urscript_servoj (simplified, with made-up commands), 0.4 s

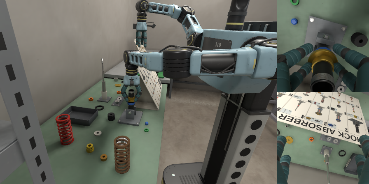R joints 12 122 0 105 -56 94 103, 370 -425 391, 0 0 -100, 0 100 0, 112, tips 19 -66 131, 19 66 131, -19 66 131, -19 -66 131. L joints 84 -12 -95 59 -93 84 67, 454 -127 143, 0 0 -100, 100 -8 0, 30, tips 19 23 131, 19 -23 131, -19 -25 131, -19 25 131. Torso joints 680. Base. Camera 522 625 511, -13 -91 -40, -99 12 3
right: servoj([0.2080, 2.1319, 0.0054, 1.8331, -0.9779, 1.6392, 1.7953])
right: rq_move(0)
right: set_thumb([0.019, -0.066, 0.131])
right: set_index([0.019, 0.066, 0.131])
right: set_middle([-0.019, 0.066, 0.131])
right: set_ring([-0.019, -0.066, 0.131])
left: servoj([1.4729, -0.2113, -1.6621, 1.0296, -1.6151, 1.4621, 1.1678])
left: rq_move(188)
left: set_thumb([0.019, 0.023, 0.131])
left: set_index([0.019, -0.023, 0.131])
left: set_middle([-0.019, -0.025, 0.131])
left: set_ring([-0.019, 0.025, 0.131])
set_torso([0.680])
set_base([0.000, 0.000, 0.0000])

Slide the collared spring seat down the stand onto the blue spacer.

right: servoj([0.2052, 2.1315, 0.0059, 1.8306, -0.9782, 1.6388, 1.7935])
left: servoj([1.4520, -0.2200, -1.6776, 1.0118, -1.6270, 1.4402, 1.1617])
left: rq_move(135)
left: set_thumb([0.019, 0.035, 0.131])
left: set_index([0.019, -0.035, 0.131])
left: set_middle([-0.019, -0.009, 0.125])
left: set_ring([-0.019, 0.010, 0.125])
set_base([0.000, 0.000, -0.0001])
